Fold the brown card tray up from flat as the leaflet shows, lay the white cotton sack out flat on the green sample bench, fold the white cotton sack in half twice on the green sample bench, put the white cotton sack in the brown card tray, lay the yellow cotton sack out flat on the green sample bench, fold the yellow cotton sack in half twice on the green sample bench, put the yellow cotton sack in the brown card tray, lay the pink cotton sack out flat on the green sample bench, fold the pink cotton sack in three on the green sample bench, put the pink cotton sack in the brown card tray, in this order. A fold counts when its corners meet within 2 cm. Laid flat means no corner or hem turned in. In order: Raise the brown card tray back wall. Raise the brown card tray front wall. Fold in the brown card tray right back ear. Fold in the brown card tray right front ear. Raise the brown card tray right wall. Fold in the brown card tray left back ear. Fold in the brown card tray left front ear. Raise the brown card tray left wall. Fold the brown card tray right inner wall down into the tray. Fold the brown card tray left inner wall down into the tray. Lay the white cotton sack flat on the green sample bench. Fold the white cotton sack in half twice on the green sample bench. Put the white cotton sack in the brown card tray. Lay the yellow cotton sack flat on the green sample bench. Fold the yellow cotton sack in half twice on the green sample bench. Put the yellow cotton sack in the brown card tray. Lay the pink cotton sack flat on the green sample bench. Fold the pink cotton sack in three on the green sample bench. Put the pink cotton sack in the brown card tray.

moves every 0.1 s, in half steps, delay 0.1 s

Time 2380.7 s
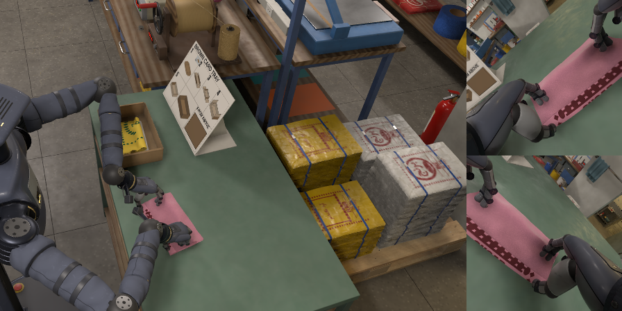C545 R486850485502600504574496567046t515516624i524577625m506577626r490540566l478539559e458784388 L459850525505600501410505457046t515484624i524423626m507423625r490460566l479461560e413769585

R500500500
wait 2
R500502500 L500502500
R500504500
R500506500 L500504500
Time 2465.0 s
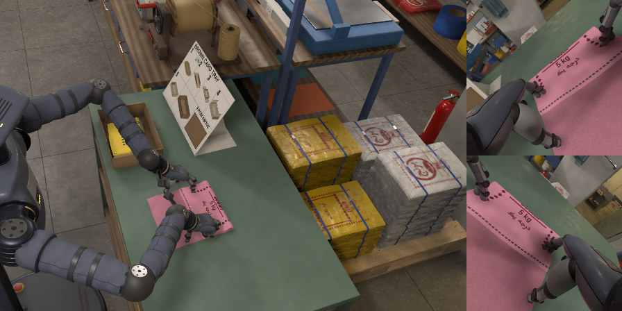C545 R508851497500600503586498552089t515495624i524598625m506598625r490540566l479539560e466781408 L485851544503600499407503464088t515505624i524402625m506402625r490460566l479461560e407776591

hold
hold
hold
L500510500499500503500
L500512500497500504500t500500499
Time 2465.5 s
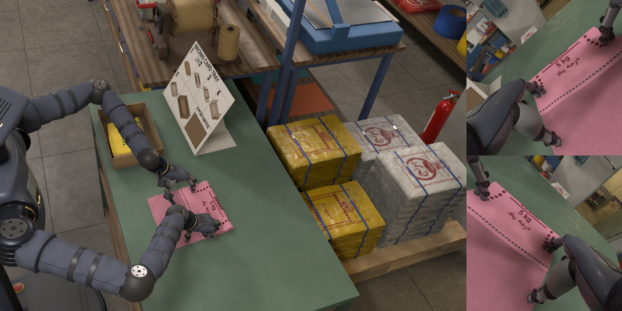C545 R507851497501600503586498552089t515495624i524598625m506598625r490540566l479539560e466781408 L485851544503600499407503464088t515505625i524402625m506402625r490460566l479461560e407776590

Rt501502500 Lm500499500
R500514500 Lm500499501
Lt501500500
R502514499498500505500 Lm500500501
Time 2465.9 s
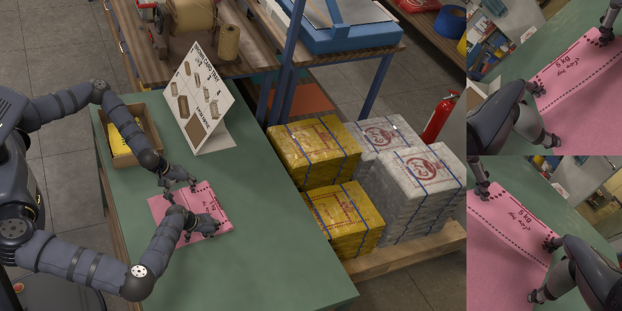C545 R507851497501600503586498551088t515495624i524598625m506598625r490540566l479539560e466781408 L485851543503600498407502464088t515505624i524402625m506401625r490460566l479461560e407776591

Rm501500501
Rt501501501
Rt500501501m501501501
Rt500507500i500495500m500495500 L504514503t500494500i500506500m500505500
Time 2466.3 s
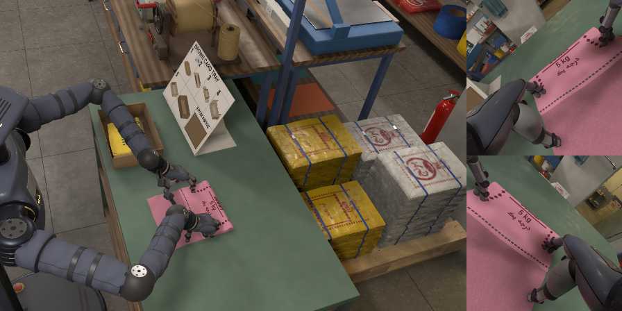C545 R508851497500600503586498551088t515496624i524598625m506598625r490540566l479539560e466781408 L485851543503600498407502464088t515505624i524402625m506401625r490460566l479461560e407776591

R505514502t500504500 L506512504
R509514504t500504500i500495500 L509512504t500494500i500505500m500505500
R509514504t500505500i500495500m500494501 L509512504t500493500i500506500m500506500
R508514503i500495500m500494501 L507512505t500493500i500506500m500506500
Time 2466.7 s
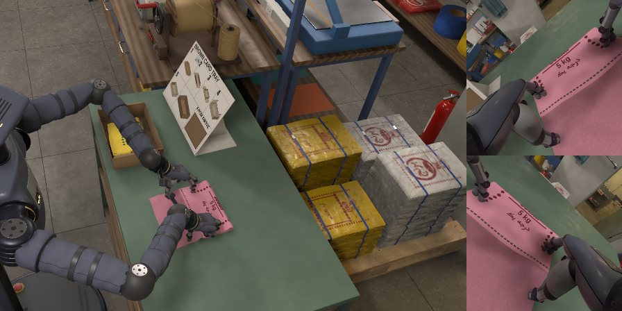C545 R508851498500600503586499552080t515499624i524593625m506594624r490540566l479539560e467781409 L486851544503600498407502464079t515501624i524408625m506406625r490460566l479461560e407776590

R508514503t500505500i500495500m500494501 L509512504t500493500i500506500m500506501
R508514503t500505500i500495500m500494501 L510512506t500493500i500506500m500506501
R508514503t500505500i500495500m500495501 L510514506t500493501i500506500m500505501
R510516502t500505500i500495500m500495501 L507514505t500493501i500505500m500505501
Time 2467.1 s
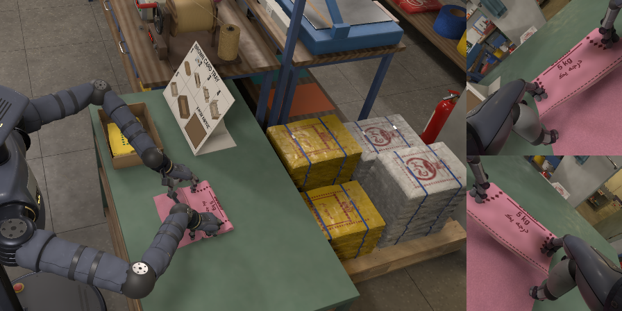C545 R510851499500600503586499552067t515504624i524586625m506587625r490540566l479539560e467781410 L488851545503600498407502464064t515494624i524416625m506414625r490460566l479461560e408776590

R510516502t500505500i500495500m500495501 L507514505i500505500m500505500
R510516502498500501500t500506500i500495500m500495501 L508514507i500505500m500505501
R510516502i500495500m500496501 L510514506i500505500m500505501
R510516502t500506500i500495500m500496501 L510514506501500502500i500505500m500504501
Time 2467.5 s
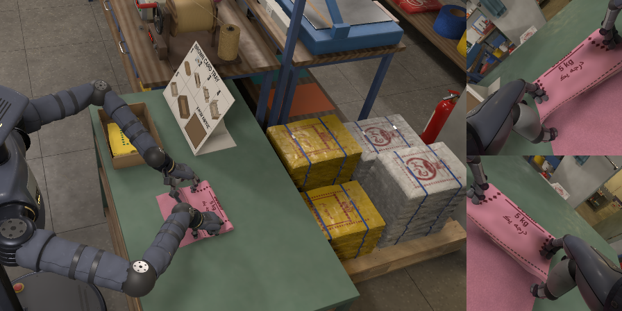C545 R512851500500600503585498552056t515508624i524579625m507580625r490540566l479539560e467781411 L490851545502600497407501464054t514491625i524423625m506420625r490460566l479461560e408776589

R510516502i500495500m500496501 L508514507t501496499i500505500m500504500
R511516503t500506500i500495500m500496501 L508514507i500505500m500504500
R511516503t500505500i500495500m500496501 L511514508t501495500i500505500m500504501
R510516502t500505500i500495500m500496501 L510514506t500494500i500504500m500503501
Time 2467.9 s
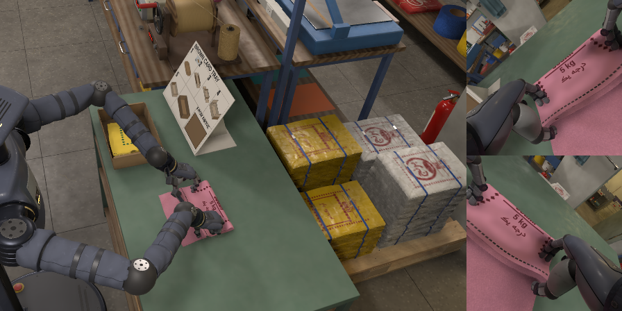C545 R514851501500600503585499552045t515512624i524572625m507573625r490540566l479539560e467782413 L491851546502600498407501464045t515487624i524429625m506427624r490460566l479461560e409777589

R512516501t500505500i500496500m500496501 L508514507500500500500i500504500m500503501
R512516501t500505500i500496500m500496501 L508514507t500494500i500504500m500503501
R512516501500502500500t500505500i500496500m500496501 L511514508t500495500i500504500m500503501
R511516503t500505501i500496501m500497501 L511516508t500494500i500504500m500504500
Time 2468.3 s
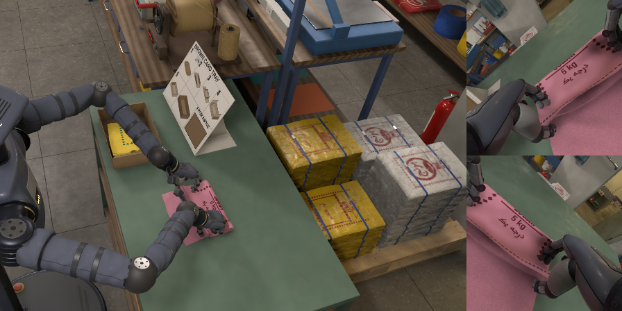C545 R515851502500600503586499552035t515516624i524566625m507566624r490540566l479539560e468782414 L493851547503600498407502464035t515484624i524435625m506433625r490460566l479461560e409777588

R513516503t500506501i500496501m500496501 L511516508i500504500m500503501
R513516503t500506500i500496500m500496501 L511514508t501494500i500503500m500503501
R513518503500500500500t500508500i500494500m500496501 L511514508t501495500i500503500m500503501
R510516502t500509499i500494500m500495500 L508514507502498499500t501494500i500503501m500503501
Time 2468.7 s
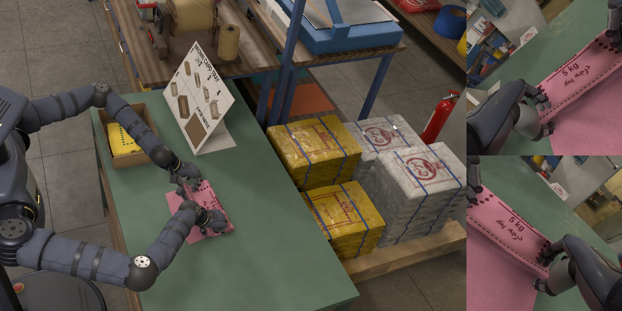C545 R517851502500600503586498551028t515518625i524561626m507561625r490540566l479539560e468782416 L495851548503600498407502465026t514480624i524440625m506438624r490460566l479461560e410777587

R507516501t500504499i500495500m500495500 L507516505t500494500i500503501m500503501
Ri500494499m500495500 L505516504500500500500t500494500i500504500m500503501
Ri500494500m500496501 Lt500495500i500505500m500504501
R504514498500500500500i500495500m500496500 Lt500495500i500505500m500504501
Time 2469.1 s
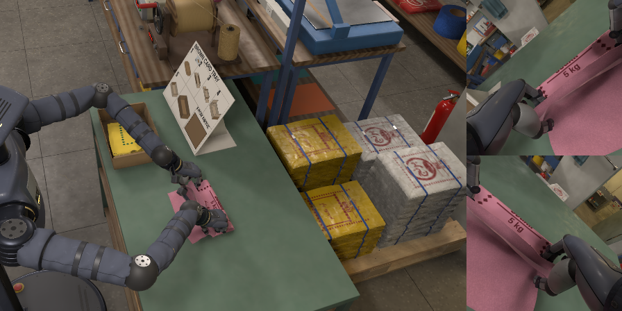C545 R518851503501600503586498551016t515522624i524553625m507554625r490540566l479539560e468782416 L496851548504600498407503464014t515473624i524446625m506444625r490460566l479461560e410777587

R501516497i500495499m500496500 L499514503t500495500i500505500m500504501
R501516497m500496501 Lt500494500i500505499m500499500
Rm500496500 Lt500493500
Rt500505500i499500500m500501500 Lt500496499i499501500m500501500
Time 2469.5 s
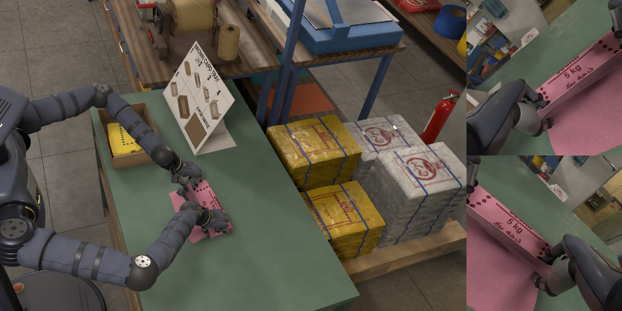C545 R518851503501600504586497552010t515523624i524547625m507548625r490540566l479539560e468782416 L496851548504600498407503464007t514471625i524451625m506446625r490460566l479461560e410777587

Rt500510499i499498499m499500499r500500498l500500498 Lt501492498i499502499m500504499r500500499l500500499
Rt501514498i498495499m499498499r500500497 Lt501488497i498505498m500507498r500500497l501500497
Rm499496499r500500497l501500497 Lt501487496i498505498
Rt500510498i498495498r500500497 Lt502487497i499504499m500504499r500500497l501499497
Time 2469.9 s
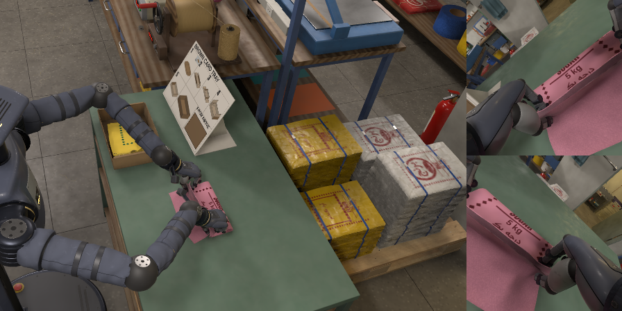C545 R518851503501600504586497552003t516529624i523547625m506547624r490540564l479539558e468782416 L496851548504600498407503464001t514468624i523454624m506450624r490460564l479461558e410777587

Rt500510498m500496499r500500497l501501497 Lr500500497l501500497
Rr500500497 Lr500500497
Rr500500497l500500498 Lm499504499r500500497l500500498
Rt501511498r500500497l500500498 Li498506498r500500497l500500498
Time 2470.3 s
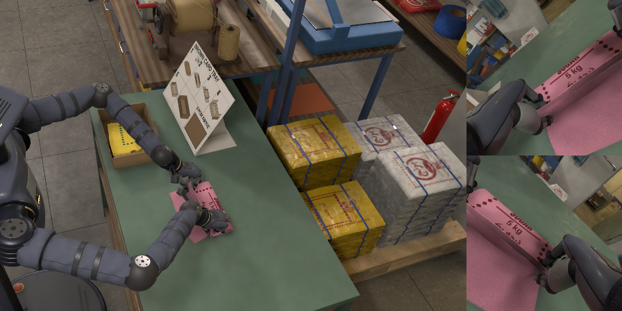C545 R518851503501600504586497552002t515528624i523545624m506546624r490540560l479540555e468782416 L496851548504600498407503464001t515467624i524452625m507450624r490460561l480461555e410777587

Rm500496499l500500498 Ll500500498
Rr500501498l500501498 Lr500499497l500499498
Rt500512497 Lt501487496m500504498
Rm499496498l500501499 Ll500499499
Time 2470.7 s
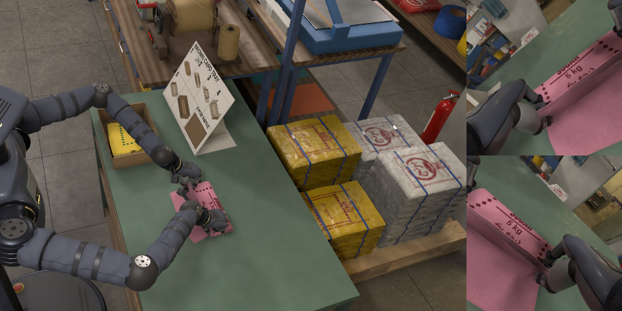C545 R518851503501600504586497552002t516528624i523545624m506545624r490540558l479540552e468782416 L496851548504600498407503464001t515467625i524453625m506451624r490459558l479460552e410777587

R501514497r499501499l500501499 Lr499499499l500499499
hold
Rr500501499 Lr500498499l500499499
Rr500502499
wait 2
R504512498t501514497i499495498m500495498 Lt502484496i498507498m499505498
R504510498t502522493i498492496m499492495 L502512504t502477492i496510496m499508496l500500501
R501504497t502524492i497491496m499491495 L500504504t503475491i496511495m499509495
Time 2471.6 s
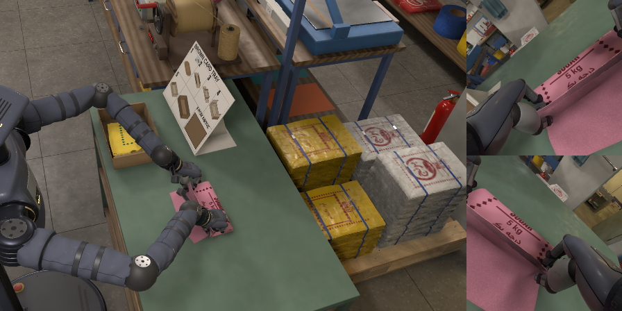C545 R518851503501600504586497552002t516529624i523545624m506545624r490543556l478541551e468782416 L496851548504600498407503464001t515467624i524453625m506451624r490457556l478459551e410777587

R501492497 L499492503m499510495
R501464497 L498464501
R496436497t502523492m500490494 L496438500t502475491l500500499
R494436496 L493438499e496462509
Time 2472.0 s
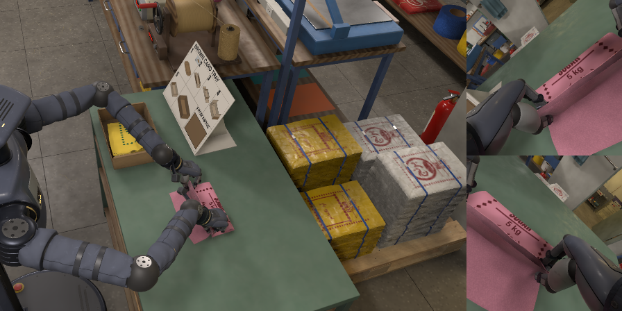C545 R518849503500600503586498552001t516530624i523546624m505545624r490543556l478541551e468781415 L496849549503600498407502464000t516466625i526453625m508451625r490457556l478458551e410776588

R495454498 L493454499m497511494
R499478498e500482496 L498476501t502474490
R502494499 L501494502
Lt503474490
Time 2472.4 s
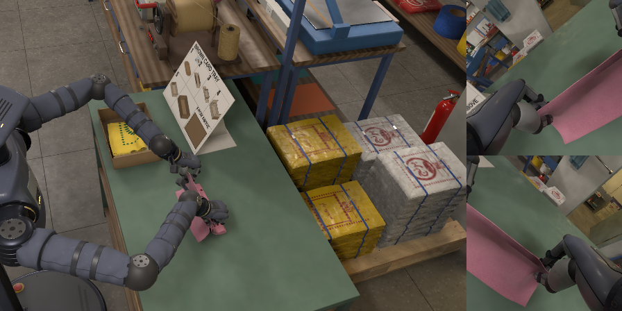C545 R517837502501600504586498551001t516530624i523546624m505545624r490543556l478541551e468776413 L495837548503600498407503464000t515466625i526453625m503452625r490457556l478459551e408770589

hold
hold
hold
hold
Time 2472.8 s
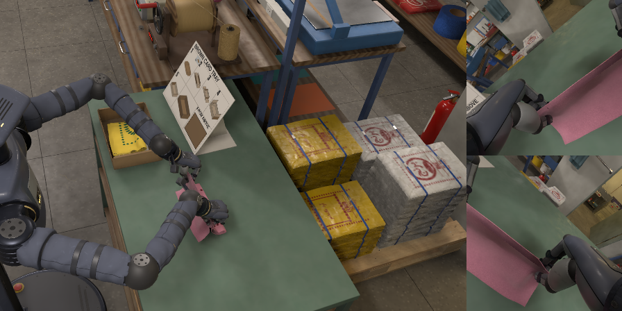C545 R517837502500600504586498551001t516530624i523546624m505545624r490543556l478541551e468775413 L495837548503600498407502464000t514466625i526453625m502452624r490457556l478459551e408769589

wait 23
R485486492498500501500 L487486496499502503500
R468468485496500505500 L470468490498504505500
R450448476496500509500 L453450483497508508500
R434440468495500512500 L438440475497510511500
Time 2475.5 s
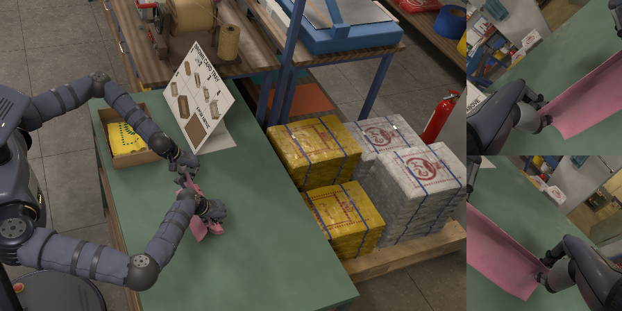C545 R514834501499600502586500552001t516530624i523546624m505545624r490543556l478541551e468773411 L492834547501600497406500465000t514466625i526453625m502452624r490457556l478459551e407768591

R421450464495502512500e489464461 L427450472495508512500
R414468463493504513500 L419468469496506513500e472474521
R408482461494504514500 L414482468494506514500e475476517
R406488460494502514500 L410488465494504514500
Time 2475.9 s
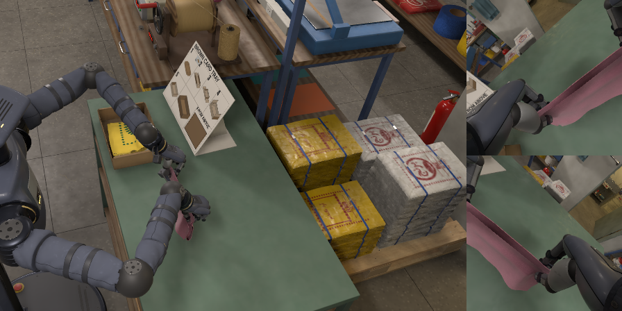C545 R497824494491600499586508550001t516530624i523546624m505545624r490543556l478541551e465766403 L477824541493600494405492471000t514466625i526453625m502452624r490457556l478459551e402761595

R403490460492502515500 L406492465495504516500
R403492460492504515500 L406492465495504516500
R402492462493504517500 L408494466495504516500
R404494461493502517500 L408496466493504517500e486488507
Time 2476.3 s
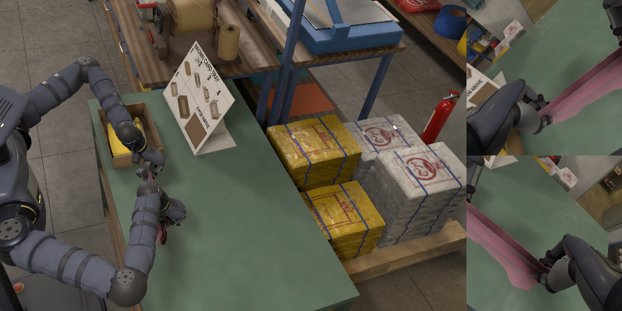C545 R476821486481598495586519547000t516530624i523546624m505545624r490543556l478541551e463765395 L457822533483598490405481474000t514466625i526453625m502452624r490457556l478459551e397759599

R404500461492502520500 L408500464492502520500
R404506461490500521500e492492484 L405504463493500522500
R404508461491500522500 L405508463491500522500
R408510464491500522500 L408510464491502522500
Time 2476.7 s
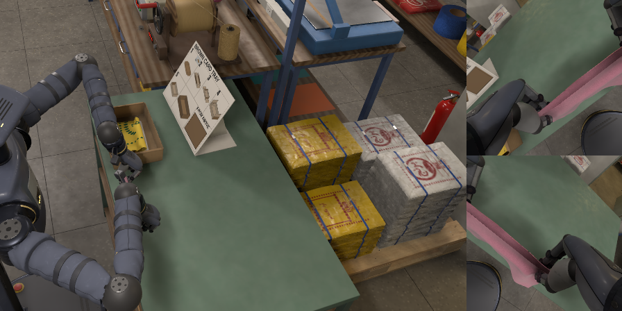C545 R455821478468594491583532545000t516530624i523546624m505545624r490543556l478541551e460764391 L436821525470594486408468477000t514466625i526453625m502452624r490457556l478459551e395757600

R424508469492500520500 L422510470492502520500
R445506476492500515500 L444508479494500514500
R469504489496500509500 L469504489497500508500
R489502497
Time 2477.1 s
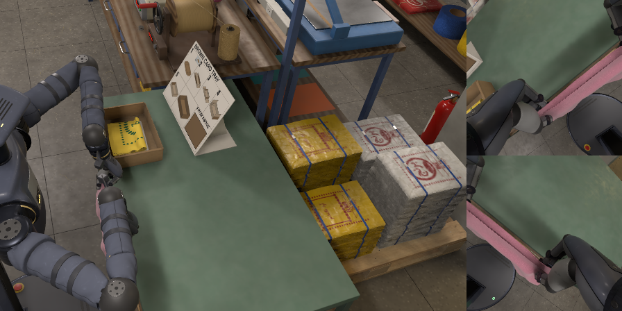C545 R438822471456589486578545542000t516530624i523546624m505545624r490543556l478541551e459764388 L420823519459589481413455479000t514466625i526453625m502452624r490457556l478459551e395759600

hold
hold
R499518498499500503500 L497516499497500504500e500502500
R497536499498500505500 L497536499498500505500e504516503
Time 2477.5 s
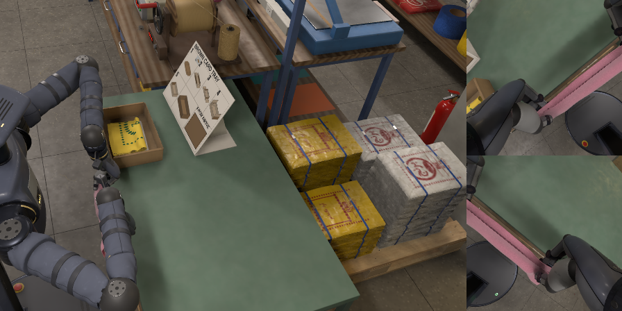C545 R437823471455588485578547542000t516530624i523546624m505545624r490543556l478541551e459764389 L418823518457588481414454479000t514466625i526453625m502452624r490457556l478459551e395759600

R497556499497500508500 L498556501497502508500e505534502
R503568501497500508500 L501568502
R520558508502500499500 L520560508501500497500
R539542514505500488500 L539542516503500489500
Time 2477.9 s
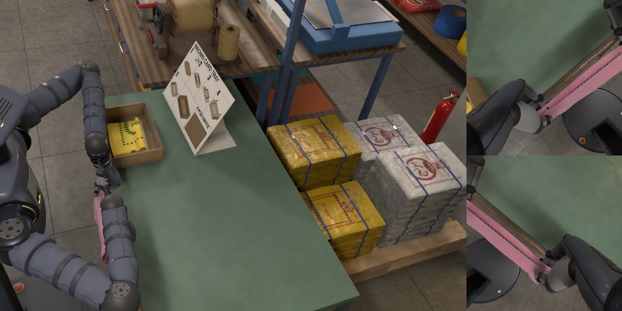C545 R436833471451586484575551541000t516530624i523546624m505545624r490543556l478541551e460770389 L418834518453586480416450481000t514466625i526453625m502452624r490457556l478459551e396765600

R555530519508498480500e502508508 L554528522506500481500
R564522524508500476500 L561522527511500477500
R567518526510500475500 L566518527510500475500
R569516525510500475500 L568516528510500475500e504504498
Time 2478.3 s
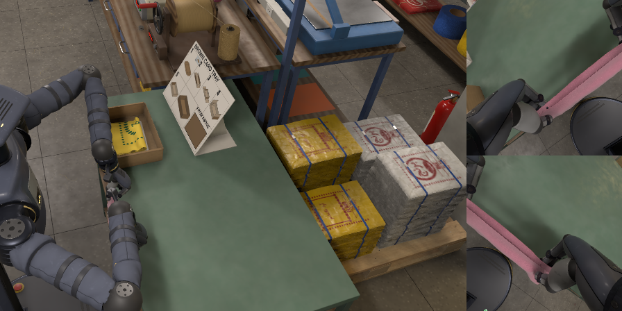C545 R448840475462592488581539544000t516530624i523546624m505545624r490543556l478541551e461773391 L429841522464592484410461479000t514466625i526453625m502452624r490457556l478459551e397769600

R569514525511500474500 L568514528511500474500e507504496
R569512525511500474500 L568512528511500474500e507506496
R569512525510500475500 L568514528510500475500e505508497
R569514525508500476500 L569512530508500476500
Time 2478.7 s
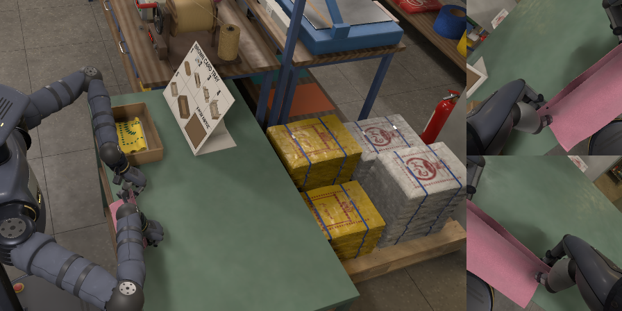C545 R463844481479598495586521546000t516530624i523546624m505545624r490543556l478541551e462775393 L445844528481598491405480476000t514466625i526453625m502452624r490457556l478459550e398770599

R569512525509500478500e505510513 L569510530509500478500
R569510525508500480500e505504515 L568510528508500480500
R563510522505500484500 L560510525505500484500
R552510518505500488500 L552510523504500487500
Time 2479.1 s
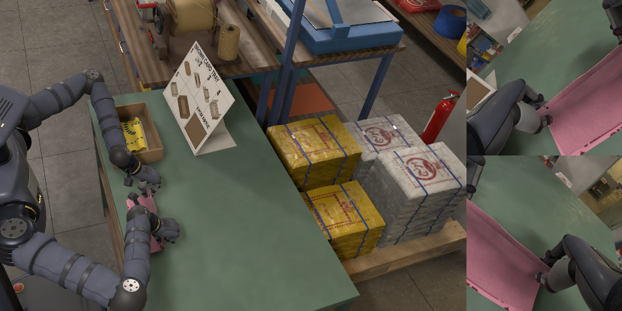C545 R478846487495600500588504547000t516530624i523546624m505545624r490543556l478541551e463777396 L460846534497600496403496476000t514466625i526453625m502452624r490457556l478459551e400772598

R539508514504500491500 L538508517504500491500
R524504508 L522504511
R512502501 L510502506
hold
